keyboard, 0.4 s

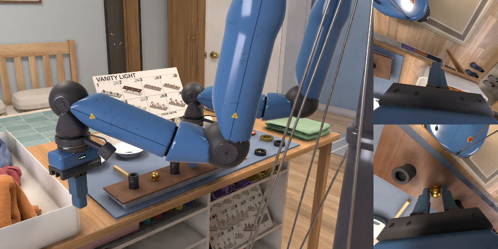R 21 467 1061, 0 100 0, -2 0 -100, 31. L -230 390 674, 0 100 0, -61 0 -79, 0. Base. Camera 1319, 0 31 95, 100 0 0

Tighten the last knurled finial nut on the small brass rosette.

R> q30 x31
